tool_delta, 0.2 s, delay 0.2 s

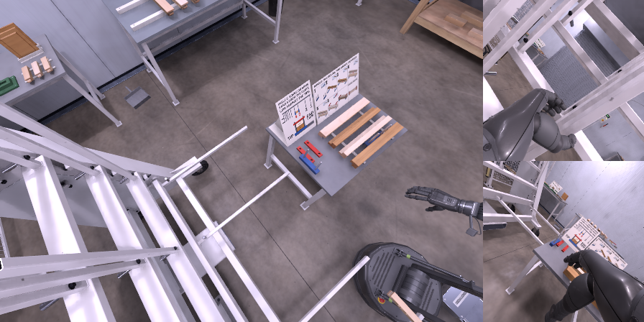R 787 1012 184, -20 97 15, -78 -25 57, 96, tips 15 -12 123, 21 106 124, 4 106 125, -13 107 122, -28 104 102. L 269 620 -897, -100 1 10, 10 -1 100, 52, tips 15 -14 125, 21 -80 125, 4 -81 125, -12 -81 122, -28 -83 109. Base. Camera 1255, -5 92 38, 100 6 0

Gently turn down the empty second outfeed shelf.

R500500500t500500500i500500500m500500500r500500500l500500500 L500500532500500500501t500500500i500500500m500500500r500500500l500500500 B500500500
